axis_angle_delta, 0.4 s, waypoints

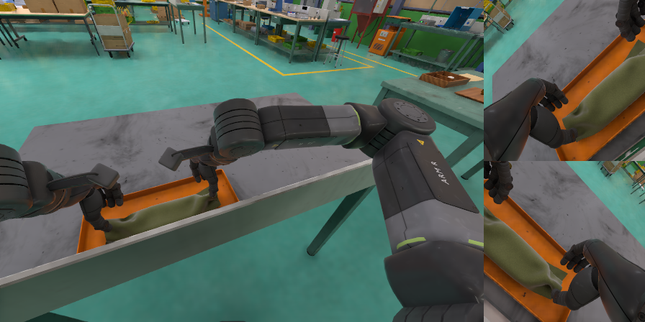R 445 -88 70, -9 2 -100, 97 23 -9, 46, tips 15 16 124, 21 77 125, 4 77 125, -12 78 122, -28 80 109. L 439 116 67, -9 -3 -100, -98 18 9, 46, tips 15 -16 124, 21 -78 125, 4 -78 125, -12 -78 121, -27 -80 109. Base. Camera 150 -35 429, 65 -32 -68, -39 -92 6

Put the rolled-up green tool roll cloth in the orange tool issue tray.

right position: 0.8 -1.7 7.4; rotation: 0.14 -0.81 -0.58 4.2; gripper: 4.6; thumb: 0.0 0.0 0.0; index: 0.0 0.0 0.0; middle: 0.0 0.1 0.0; ring: 0.0 0.0 0.0; little: 0.0 0.0 0.0
left position: 0.5 2.0 7.6; rotation: -0.12 -0.80 0.59 3.8; gripper: 4.7; thumb: 0.0 0.0 0.0; index: 0.0 0.0 0.0; middle: 0.0 0.0 0.0; ring: 0.0 0.0 0.0; little: 0.0 0.0 0.0
base: 0.0 0.0 0.0
